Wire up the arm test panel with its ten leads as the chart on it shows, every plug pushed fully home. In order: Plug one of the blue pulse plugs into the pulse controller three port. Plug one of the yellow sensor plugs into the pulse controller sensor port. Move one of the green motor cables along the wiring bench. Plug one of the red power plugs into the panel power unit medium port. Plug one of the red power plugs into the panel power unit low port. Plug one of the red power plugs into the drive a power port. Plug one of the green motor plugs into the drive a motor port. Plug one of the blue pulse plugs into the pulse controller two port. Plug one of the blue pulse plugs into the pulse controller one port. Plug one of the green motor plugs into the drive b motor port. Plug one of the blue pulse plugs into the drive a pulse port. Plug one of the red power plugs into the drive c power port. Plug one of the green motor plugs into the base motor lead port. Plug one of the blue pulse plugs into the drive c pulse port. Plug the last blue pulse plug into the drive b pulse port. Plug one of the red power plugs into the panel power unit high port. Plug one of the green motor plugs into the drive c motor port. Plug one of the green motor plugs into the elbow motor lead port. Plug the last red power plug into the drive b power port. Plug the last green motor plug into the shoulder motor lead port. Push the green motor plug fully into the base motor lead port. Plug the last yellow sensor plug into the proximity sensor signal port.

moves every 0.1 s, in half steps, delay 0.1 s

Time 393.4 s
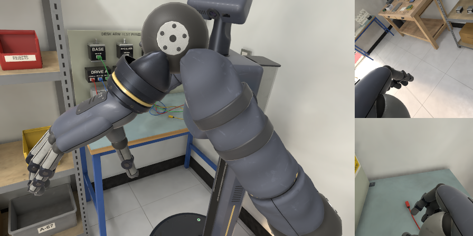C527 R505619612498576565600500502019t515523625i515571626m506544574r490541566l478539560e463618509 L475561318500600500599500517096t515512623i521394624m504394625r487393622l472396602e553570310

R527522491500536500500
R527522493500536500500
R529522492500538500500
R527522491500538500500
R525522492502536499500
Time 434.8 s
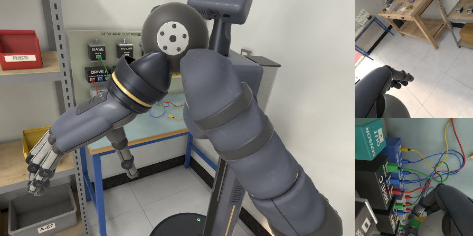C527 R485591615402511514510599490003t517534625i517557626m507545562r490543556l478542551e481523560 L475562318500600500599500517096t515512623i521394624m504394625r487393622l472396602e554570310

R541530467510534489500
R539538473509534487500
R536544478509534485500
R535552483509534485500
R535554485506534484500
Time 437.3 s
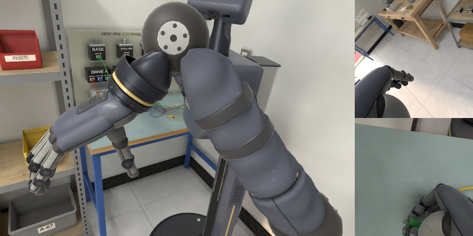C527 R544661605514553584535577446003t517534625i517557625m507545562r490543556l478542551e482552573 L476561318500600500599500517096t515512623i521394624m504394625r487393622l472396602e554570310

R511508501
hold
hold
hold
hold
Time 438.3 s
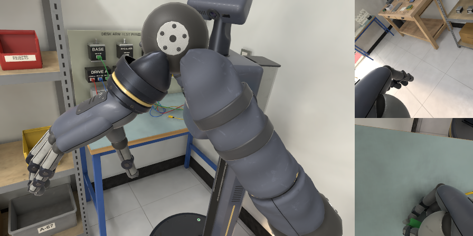C527 R546662605514553584535577446002t516534625i517557625m507545562r490543556l478542551e483553574 L475561318500600500599500517096t515512623i521394624m504394625r487393622l472396602e554570310

hold
hold
hold
hold
hold
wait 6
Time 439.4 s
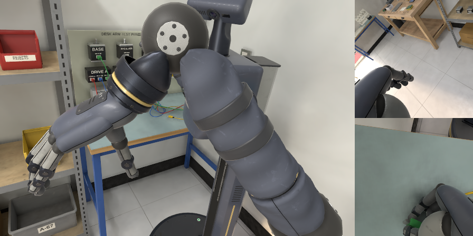C527 R546662605514553584535577446002t516534625i517557625m507545562r490543556l478542551e483553574 L475561318500600500599500517096t515512623i521394624m504394625r487393622l472396602e554570310

hold
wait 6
Rt502515495
hold
hold
hold
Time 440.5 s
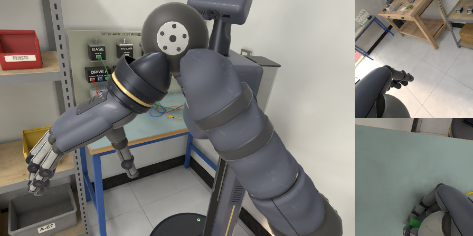C527 R546662605514553584535577446002t516534625i517557625m507545562r490543556l478542551e483553574 L475561318500600500599500517096t515512623i521394624m504394625r487393622l472396602e554570310

hold
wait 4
Rt501516495i502486495
hold
hold
hold
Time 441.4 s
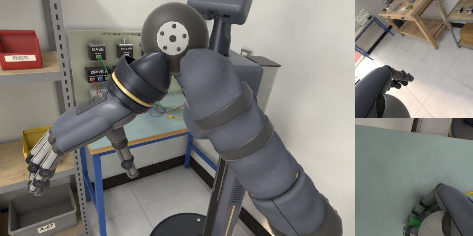C527 R546662605514553584535577446002t516534625i517558626m507545562r490543556l478542551e483553574 L475561318500600500599500517096t515512623i521394624m504394625r487393622l472396602e554570310

Rt501513496i501488496
Rt500505499i500495499
Rt500499500i500501500
Rt500498500i500502500
Rt500497500i500503500
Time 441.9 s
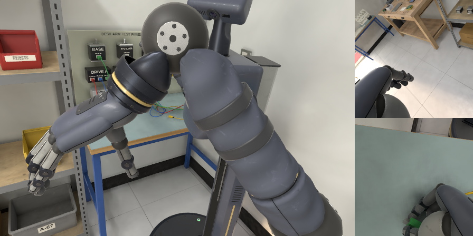C527 R546662605514553584535577446005t516532625i517560626m507545562r490543556l478542551e483553574 L475561318500600500599500517096t515512623i521394624m504394625r487393622l472396602e554570310

Rt500496500i500504500
Rt499495499i499505499m500500502r500500503l500499501
Rt499497499m500498507r500499504l501498505
Rt499499500m500499507r500496505l500499504
Ri499501500m500499504r500498505l501498504
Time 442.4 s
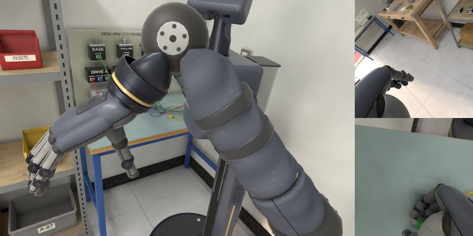C527 R546662605514553584535577446012t516528624i516565625m507544568r490541560l478540555e483553574 L475561318500600500599500517096t515512623i521394624m504394625r487393622l472396602e554570310

R502500499m500500502r499500504l501499504
R507500496m500500502r500501503l501499504
R515500494r500500502l500500502
R520498491498500499500m500500502r500500502l500500501
R522494488495500497500m500500502r500499501l500500501
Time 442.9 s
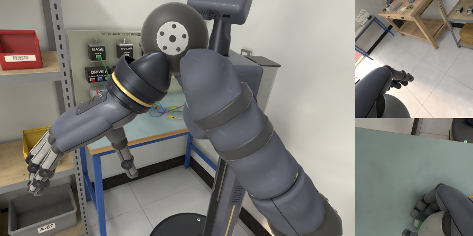C527 R548662604514553584535576446012t515528625i515566625m507544571r490541565l479539559e485554575 L475561318500600500599500517096t515512623i521394624m504394625r487393622l472396602e554570310

R512488491490502494500m500500502
R503482495485506489500m499500502r500500501
R496476499479508485500m499500502
R494472500477510481500
R486478504475512482500m500500501
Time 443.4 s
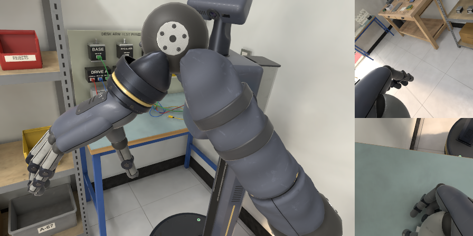C527 R550657602524563574539563433012t515528625i515566625m506543574r490540566l479539560e485546573 L475562318500600500599500517096t515512623i521394624m504394625r487393622l472396602e554570310

R479486507475514482500
R474492513474514480500
R471494514472514480500
R468496512473516482500
R466496513473516482500
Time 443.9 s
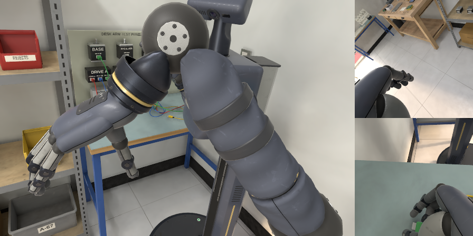C527 R543655604545573552538537415012t515528625i515566625m506543574r490540566l479539560e491541575 L475561318500600500599500517096t515512623i521394624m504394625r487393622l472396602e554570310

R469496514473514482500
R471498514473514484500e526534520
R472500513473514484500
R472500513474512486500
R478498510477510490500
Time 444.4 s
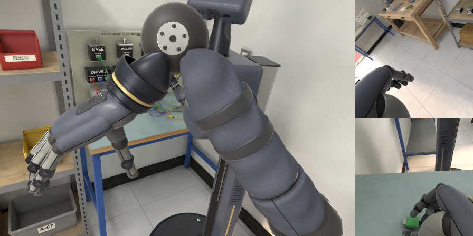C527 R535654607560575526530509405012t515528625i515566625m506543574r490540566l479539560e497551580 L476561318500600500599500517096t515512623i521394624m504394625r487393622l472396602e554570310

R485498506483508492500
R493498504490504494500
hold
hold
hold
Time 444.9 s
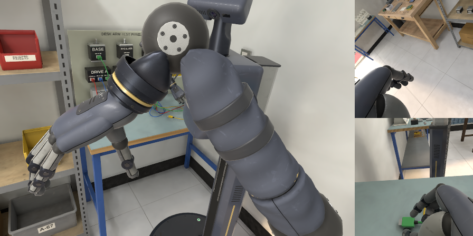C527 R534654608564575517527499404012t515528625i515566625m506543574r490540566l479539560e500556581 L476561318500600500599500517096t515512623i521394624m504394625r487393622l472396602e554570310

R505510497495494497500t500497500i500503500
R513518493489488497500t500491500i500509500
R518524489484484494500
R517526487481480492500
R519532487484480494500
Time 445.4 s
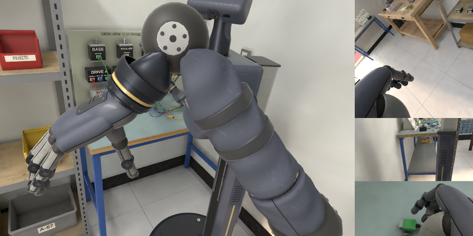C527 R537659606566574517537488408024t515520625i515574625m506544574r490540566l479539560e504561583 L476561318500600500599500517096t515512623i521394624m504394625r487393622l472396602e554570310

R517536487486484495500
R510536491491492496500
R505530495
R501518498500498500500
Rt496498500
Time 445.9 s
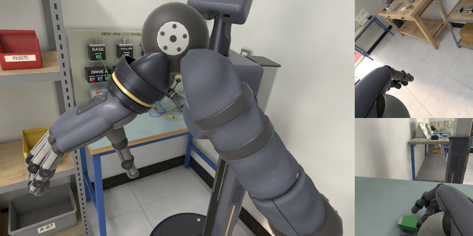C527 R539665604566573518544481412023t520521624i515575625m506544574r490540566l479539560e510569584 L475562317500600500599500517096t515512623i521394624m504394625r487393622l472396602e554570310

Rt494498500
Rt492497500
R504508501t491497500
Rt491498500
Rt494503500i500495500
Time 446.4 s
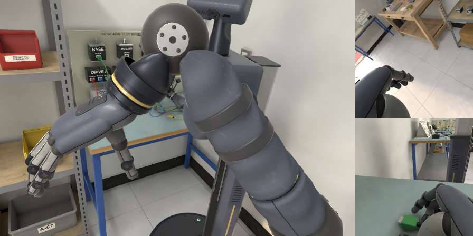C527 R539665604566573518544482412023t520521624i515575625m506544574r490540566l479539560e510569584 L475562317500600500599500517096t515512623i521394624m504394625r487393622l472396602e554570310

R504506499t495503500
R504504499
Rt495503500i499495500
Rt495503500i499495500
Rt496503500i500495500
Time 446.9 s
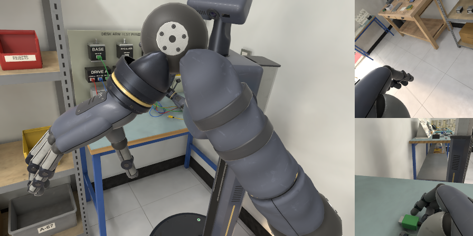C527 R539665604566573518544481412017t520523624i515568626m506543574r490540566l479539560e510569584 L475562318500600500599500517096t515512623i521394624m504394625r487393622l472396602e554570310

Rt495504500i500494500
Rt496504500i501494500
Rt495504500i500494500
Rt496505500i501494500
Rt496505500i501494500
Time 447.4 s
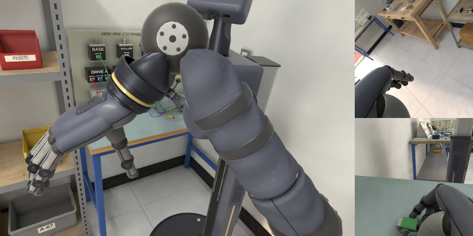C527 R539666604566573518544481412010t519527625i515561626m506543574r490540566l479539560e510569584 L475562318500600500599500517096t515512623i521394624m504394625r487393622l472396602e554570310

Rt496502499i501497499
Rt497518494i503482492m500500498r500500498l500500498
R500500500500500500500t500532486i506469483m500500497r500500497l501500497
Rt501541480i507463477m500500497
Rm500500497r500500497l501501497
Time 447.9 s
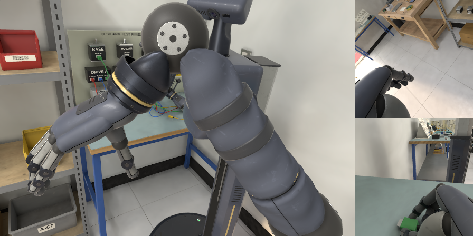C527 R539666604566573518544481412007t519529624i516558625m506544571r490540564l479539557e510569584 L475561318500600500599500517096t515512623i521394624m504394625r487393622l472396602e554570310

Rt502539481i508463478m500500497r500500497
Rm500500497l500500498
Rt501523492i504477490m500500499r500500499
Rt500502499i501497499m500500502r500500501l500500501
Rt500498500i500501500m500500502r500500502
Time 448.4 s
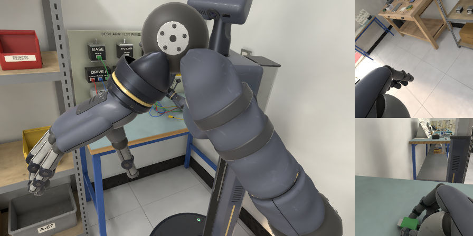C527 R539666604566573518544481412008t519529624i516559625m506544569r490540561l479539555e510569584 L475561318500600500599500517096t515512623i521394624m504394625r487393622l472396602e554570310

Rt500498500i500502500
Rt500497500i500503500
Rt499494500i500509500m500500501r500500501l500500501
Rt497486500i499516500m500500502r500500502l500500502
Rt496487500i499513500
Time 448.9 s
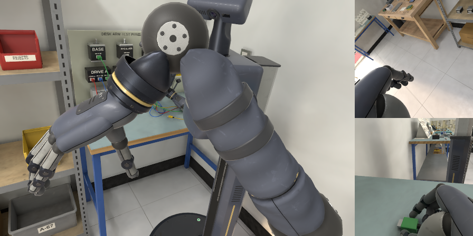C527 R539665604566573518544481412019t519523624i516569626m506544571r490540564l479540557e510569584 L475561318500600500599500517096t515512623i521394624m504394625r487393622l472396602e554570310

Rt495488500m500500502r500500502l500500502
Rt495491500m500500502
Rt494492500
Rt493492500
hold
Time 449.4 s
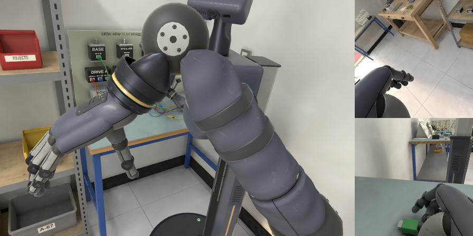C527 R539665604566573518544481412029t518516624i515576626m506544574r490540566l478540559e510569584 L476562318500600500599500517096t515512623i521394624m504394625r487393622l472396602e554570310

Rt492492500
R497498503498500501500
R494480502
R489468507t493494500
R480462518t500502501
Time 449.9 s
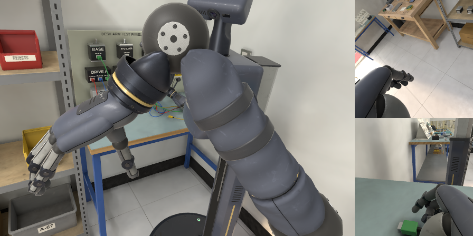C527 R538661604566573518544481412036t510509624i515576626m506544574r490540566l478540559e506565583 L476561318500600500599500517096t515512623i521394624m504394625r487393622l472396602e554570310

R475466523t504507501e498488501 Le499500498
R477472523
R481484515t503505500
R492492508
hold
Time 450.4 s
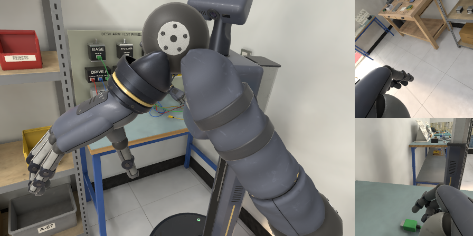C527 R533655609566573517544481412029t514516625i515576626m506544574r490540566l478540559e506562583 L476561318500600500599500517096t515512623i521394624m504394625r487393622l472396602e554570310

hold
hold
R508512492507500504500t501505500i500495500
R518522481517498510500
R524530473521496511500i500495500
R524536471521496511500t500505499i500495499
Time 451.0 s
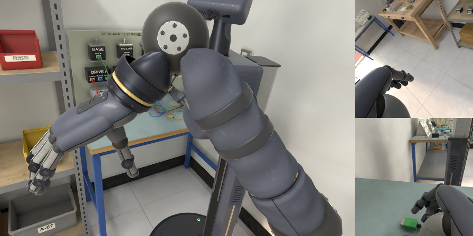C527 R535658607563574524546490412022t515521625i515572626m506544574r490540566l478540559e504558582 L475561318500600500599500517096t515512623i521394624m504394625r487393622l472396602e553570310

R517538477515498509500t501513497i502487497m500500498r500500498l501500498
R509532487t500503499i500496499m500499500r500500501l500500501
R503522495t499497501i499504501m500500501r500500501
R501508498500500500500t499493502
Rt499495501
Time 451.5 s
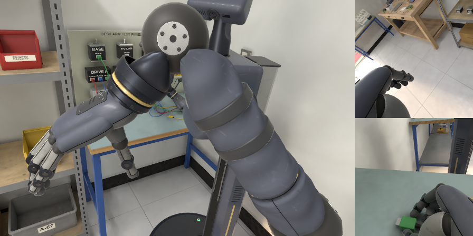C527 R538666603559574531547500412014t516527624i515567625m506544574r490540566l478539560e504560583 L476561318500600500599500517096t515512623i521394624m504394625r487393622l472396602e553570310

hold
Rt499497500i500502500
Rt499500500i500501500
Rt499505500i500496500
Rt499504500
R501502502t499505500i500495500
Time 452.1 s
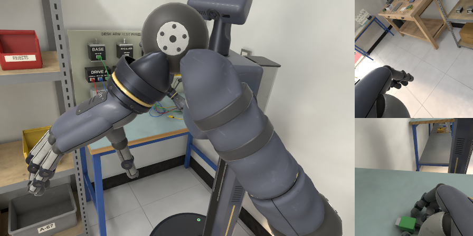C527 R538666602559574532547500412017t516525624i515569625m506544575r490540566l478540560e504560583 L475562318500600500599500517096t515512623i521394624m504394625r487393622l472396602e553570310

Rt499504500i500495500
Rt499504500i500495500
Rt499504500i500495500
Rt499505500i500494500
Rt499500500i500496500
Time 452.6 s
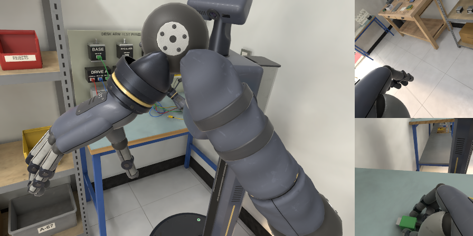C527 R538666603559574532547500412009t516529625i515564626m506544575r490540566l478540560e504560583 L475562318500600500599500517096t515512623i521394624m504394625r487393622l472396602e553570310

Rt500516495i502483494m500500498r500500498l501500498
Rt503531487i506470485m500500497r500500497
Rt504541479i508462477m500500497l501500497
Ri508463479m500500497r500500497
Rt504540479m500500497r500500497l500500498
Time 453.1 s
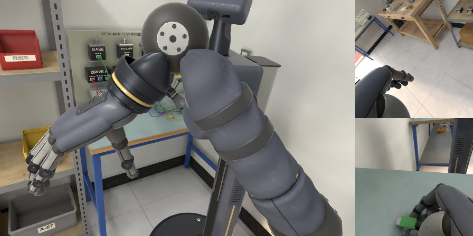C527 R538666603559574532547500412006t516531624i516560625m506544572r490540563l479540557e504560583 L475561318500600500599500517096t515512623i521394624m504394625r487393622l472396602e553570310

R502484499500496500500i508462479m500500497r500500497l500500498
R502460499500488500500i508462478m500500497r500500497l500500498
R502430499500482500500t503535483i507464481m500500497r500500497l501501498
R502406499500478500500t502528488i506470486m500500497l500501498
R498396499500472500500t501520493i504478491m500500497r500501497l500501498
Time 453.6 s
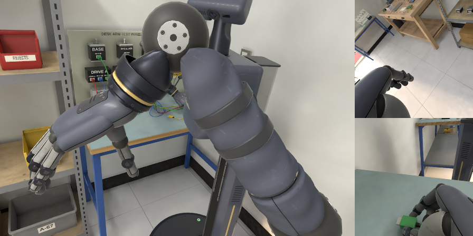C527 R538655603555574537556500417005t516532624i516561626m507544567r491540559l479540554e496545578 L475561318500600500599500517096t515512623i521394624m504394625r487393622l472396602e553570310

R491398498498468501500t500518494i503480492m500500497l500500498
R478408504498464501500m500500497l500501498e466412447
R463422508498464501500t501520493r499501499e472426447
R451432509498464501500e474436447
R440436507498462501500e477440444
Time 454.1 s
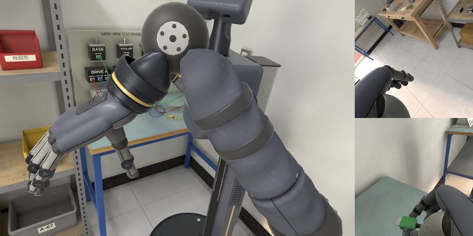C527 R532631604540576552579500439007t516531624i515561625m507544563r490541556l478542551e486522563 L476561318500600500599500517096t515512623i521394624m504394625r487393622l472396602e553570310

R440436507500462500500i503481493m500501500r500502499e483442442
R446436508500462500500e489446443
R449436509498464501500
R447438512498464501500
R443438513498462501500e484458430
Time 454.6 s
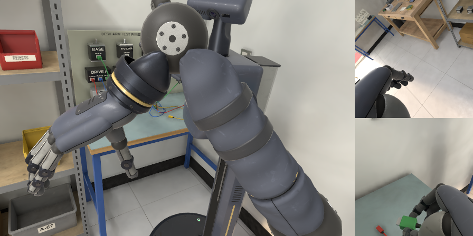C527 R516613607519576562595500470007t516531624i515561626m507545563r490543556l478542551e484507547 L475561318500600500599500517096t515512623i521394624m504394625r487393622l472396602e553570310

R440438509498462501500
R440434509498462501500e494462427
R443434511498462501500e501464432
R445432510498462499500e505468431
R444432508498462501500e510470433
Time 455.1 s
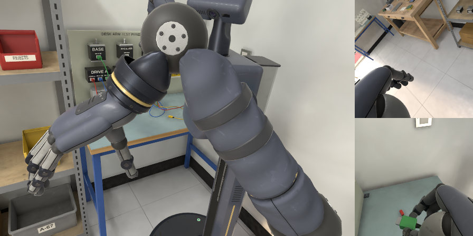C527 R499596610497578563600500506007t516531624i515561626m507545563r490543556l478542551e483497528 L475562318500600500599500517096t515512623i521394624m504394625r487393622l472396602e553570310

R441440513500464500500e506478443
R436452523500464500500e508486469
R434472540498464501500t502522493i504479492e510494499
R437490553498466501500t503526490i505475489e504504524
R448504555500472500500t503530488i505471487e494514533
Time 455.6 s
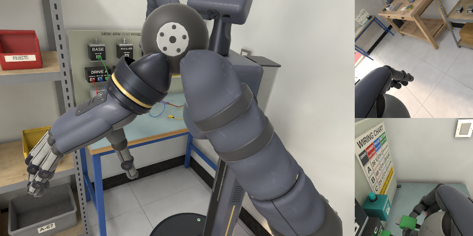C527 R481584616476579557592500539007t516531624i516561626m507545563r490543556l478542551e485494523 L475562317500600500599500517096t515512623i521394624m504394625r487393622l472396602e553570310

R460512545500480500500t504533485i507468484
R473510530500488500500t504537482i507465481
R485506514t505540480i508462478
R495504505502496501500t504536483i507465481
R497502505t503529488i505471487m500500499l500501499
